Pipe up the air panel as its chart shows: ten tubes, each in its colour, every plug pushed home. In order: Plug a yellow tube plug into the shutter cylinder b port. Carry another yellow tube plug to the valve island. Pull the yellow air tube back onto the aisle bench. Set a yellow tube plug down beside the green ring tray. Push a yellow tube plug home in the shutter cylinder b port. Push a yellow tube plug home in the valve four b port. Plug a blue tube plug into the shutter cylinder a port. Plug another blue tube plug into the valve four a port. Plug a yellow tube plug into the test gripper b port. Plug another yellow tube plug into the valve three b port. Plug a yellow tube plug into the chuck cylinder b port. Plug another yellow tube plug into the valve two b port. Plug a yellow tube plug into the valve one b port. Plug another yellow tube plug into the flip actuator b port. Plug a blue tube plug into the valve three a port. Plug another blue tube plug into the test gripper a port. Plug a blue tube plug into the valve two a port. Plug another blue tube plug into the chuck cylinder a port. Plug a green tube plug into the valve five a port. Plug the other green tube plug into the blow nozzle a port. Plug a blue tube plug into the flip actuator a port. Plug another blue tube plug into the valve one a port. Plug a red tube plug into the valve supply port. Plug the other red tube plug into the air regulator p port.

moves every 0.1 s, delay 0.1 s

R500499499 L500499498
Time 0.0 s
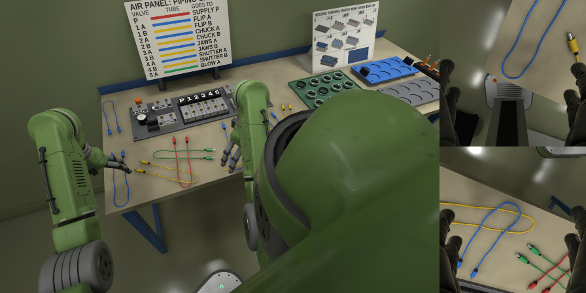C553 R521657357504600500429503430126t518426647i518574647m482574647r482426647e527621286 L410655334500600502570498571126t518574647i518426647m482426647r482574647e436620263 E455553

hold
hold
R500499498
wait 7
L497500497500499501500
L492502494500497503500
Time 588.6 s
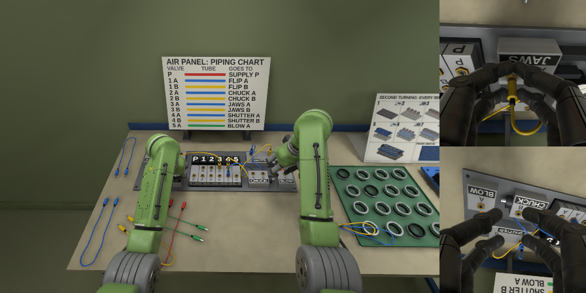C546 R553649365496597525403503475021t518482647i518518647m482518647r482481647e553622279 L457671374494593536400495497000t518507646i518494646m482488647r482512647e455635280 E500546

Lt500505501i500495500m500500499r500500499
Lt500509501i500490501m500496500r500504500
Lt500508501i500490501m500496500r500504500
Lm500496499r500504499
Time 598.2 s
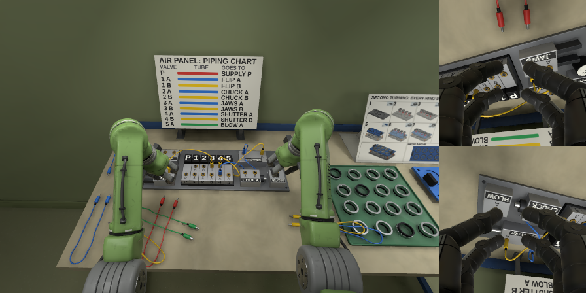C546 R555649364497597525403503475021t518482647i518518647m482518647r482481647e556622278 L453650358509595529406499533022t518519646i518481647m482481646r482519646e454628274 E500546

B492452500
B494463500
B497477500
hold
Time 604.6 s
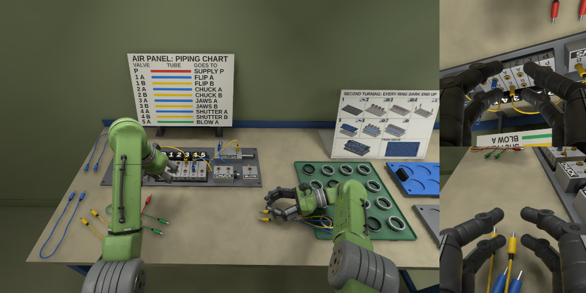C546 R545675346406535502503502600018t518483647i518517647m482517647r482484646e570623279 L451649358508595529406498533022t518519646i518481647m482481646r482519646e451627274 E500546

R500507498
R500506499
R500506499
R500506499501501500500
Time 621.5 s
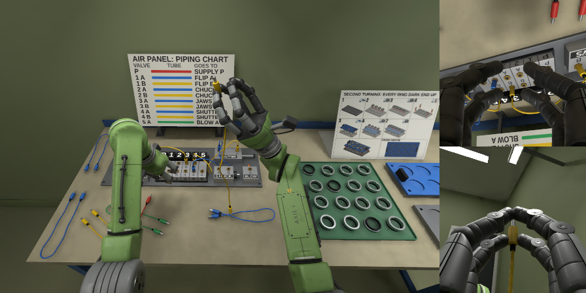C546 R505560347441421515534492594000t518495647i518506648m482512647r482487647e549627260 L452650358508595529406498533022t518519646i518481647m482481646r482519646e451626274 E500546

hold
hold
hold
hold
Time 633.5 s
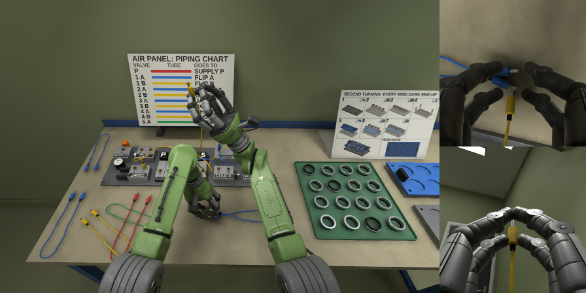C546 R490571362441421515534492594000t518495647i518506648m482512647r482487647e544627274 L489678339522596485403522501022t518519646i518481647m482481646r482519646e459626275 E500546

R502497498 L497499500507504504500
R502497498 L497499500507504504500
L497499500507504504500
R501498498 L497499500507505505500
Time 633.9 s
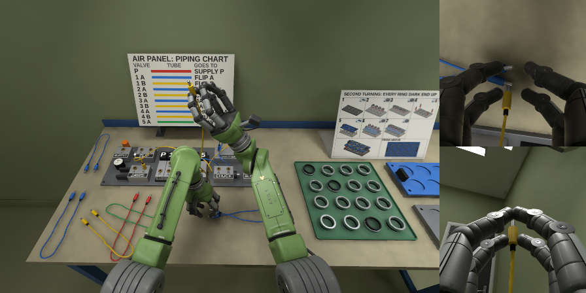C546 R490570362441421515534492594000t518495647i518506648m482512647r482487647e544627274 L487678340516598493402517508022t518519646i518481647m482481646r482519646e460628272 E500546

R501498498 L497500499507505505500
R501497498 L497499500507504504500
R501497498 L497499500507504504500
R501497498 L496499500507504504500
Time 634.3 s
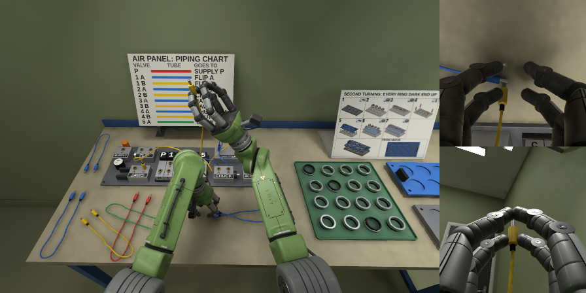C546 R491570361441420515535492594000t518495647i518506648m482512647r482487647e544627274 L485678341510600502402509516022t518519646i518481647m482481646r482519646e460631268 E500546

R502498499 L496499500507504504500
R502497499 L497498500506504504500
R501497498 L498499500505503504500
R501497498 L498499500504502503500
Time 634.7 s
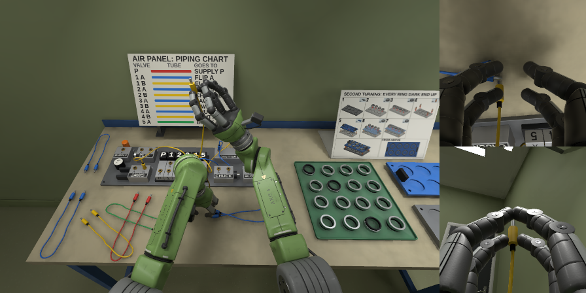C546 R491569361441421515534492594000t518495647i518506648m482512647r482487647e544627274 L484678341504599511403502522022t518519646i518481647m482481646r482519646e459633265 E500546

hold
hold
hold
hold
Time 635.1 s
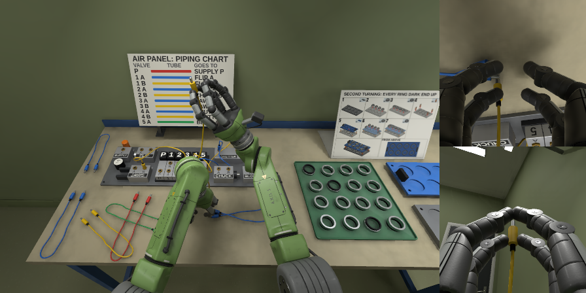C546 R492568361441421515534492594000t518495647i518506648m482512647r482487647e544627274 L483678342502599514403498524022t518519646i518481647m482481646r482519646e459634264 E500546

hold
hold
hold
hold
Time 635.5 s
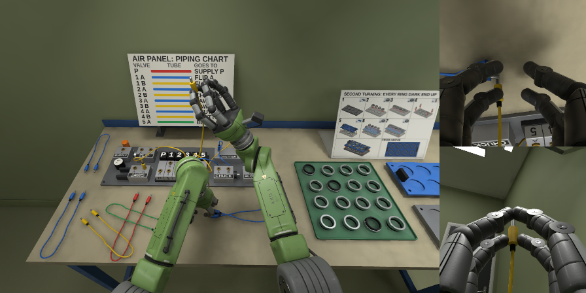C546 R492568361441421515534492594000t518495647i518506648m482512647r482487647e544627274 L483678342502599514403498524022t518519646i518481647m482481646r482519646e459634264 E500546

hold
hold
L503500497498498501500
L507500496496496501500
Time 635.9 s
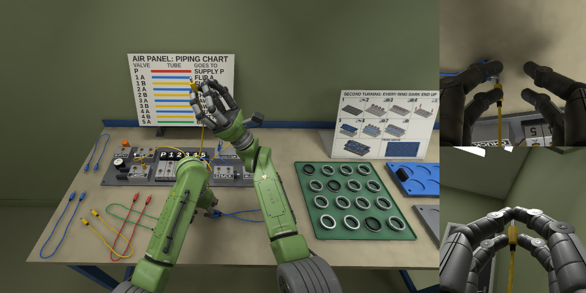C546 R492568361441421515534492594000t518495647i518506648m482512647r482487647e544627274 L483678342502599514403498524022t518519646i518481647m482481646r482519646e459634264 E500546

L509500496495495501500
L508500496494494501500
L508500496494494501500
L508500496495495501500
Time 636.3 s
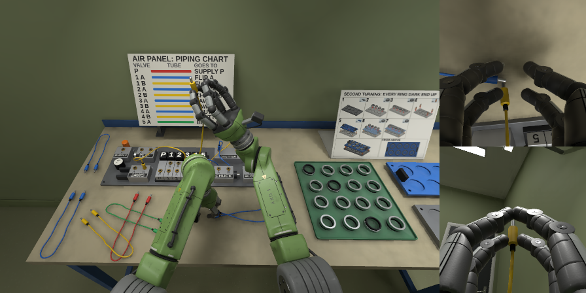C546 R492568361441420515535492594000t518495647i518506648m482512647r482487647e544627274 L486678340499600507402498518022t518519646i518481647m482481646r482519646e461632267 E500546

R500499498 L505499497497497501500
hold
hold
hold
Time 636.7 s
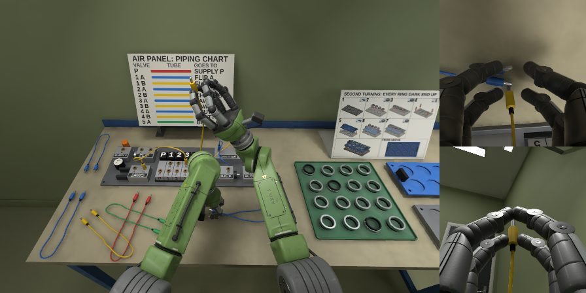C546 R492568361441420515535492594000t518495647i518506648m482512647r482487647e544627274 L488678339498600502401498513022t518519646i518481647m482481646r482519646e463630269 E500546

L500500500499499498500
L501501500498498497500
L501501501497497497500
L502501501496496496500
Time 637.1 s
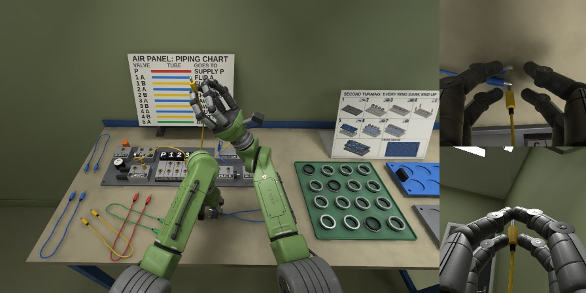C546 R492568361441421515534492594000t518495647i518506648m482512647r482487647e544627274 L489678339500600501401500511022t518519646i518481647m482481646r482519646e463630270 E500546

L502502502496496496500
L502502504496497496500
L501502505497497497500
L501501506
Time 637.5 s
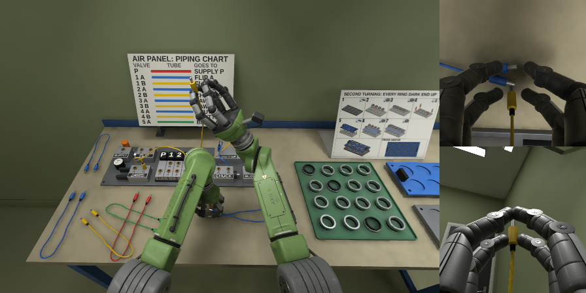C546 R492568361441421515535492594000t518495647i518506648m482512647r482487647e544627274 L490679340505600495400506506022t518519646i518481647m482481646r482519646e463628273 E500546

L501501507500499499500
L501501508
L500501506
L500499504
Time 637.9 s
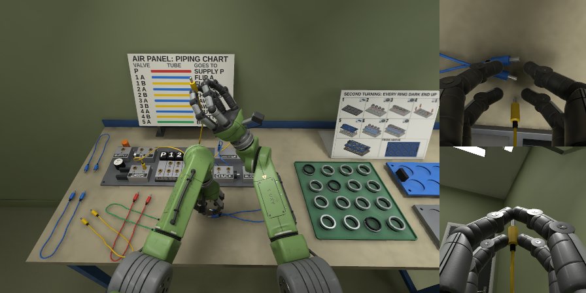C546 R492568361441421515535492594000t518495647i518506648m482512647r482487647e544627274 L490680343507600494400508504022t518519646i518481647m482481646r482519646e463627276 E500546

hold
L500499500
hold
hold
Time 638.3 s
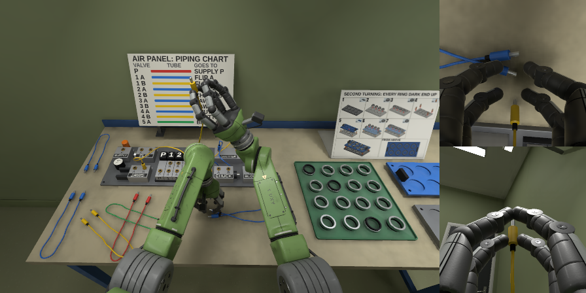C546 R492568361441421515535492594000t518495647i518506648m482512647r482487647e544627274 L490680345507600494400508504022t518519646i518481647m482481646r482519646e463627277 E500546

hold
hold
L499499499500502499500
L497499499501505498500
